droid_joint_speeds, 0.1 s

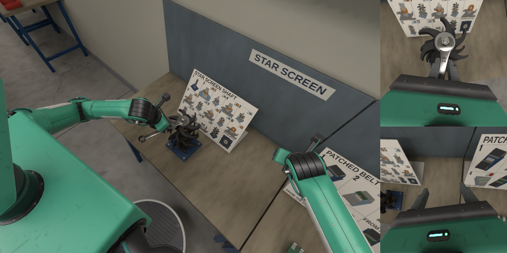R joints 69 77 -75 119 -120 61 43, 581 -396 331, 56 5 -82, 9 -100 1, 80. L joints 39 31 -57 130 -151 95 46, 488 69 267, 50 -22 -84, -41 -91 -1, 21. Torso joints 778. Base. Camera 147 -255 956, 46 30 -83, 57 -82 2

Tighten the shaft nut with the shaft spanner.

[0.00, 0.00, 0.00, 0.01, 0.00, 0.01, 0.00, 0.27, 0.00, 0.00, 0.00, 0.00, 0.00, 0.00, 0.00, 1.00, 0.000, 0.000, 0.000, 0.00]
